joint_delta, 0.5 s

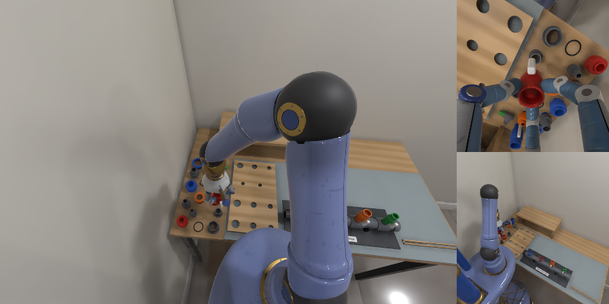R joints -17 26 26 126 -22 32 -29, 341 230 164, 0 -1 -100, 3 100 -1, 28, tips 0 -24 145, 19 9 145, -18 10 145. Torso joints 585. Base. Camera 15 158 843, 61 6 -79, 10 -100 0

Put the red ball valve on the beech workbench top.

R358658421424411415601485t500510495i495494497m505494497 B500500500
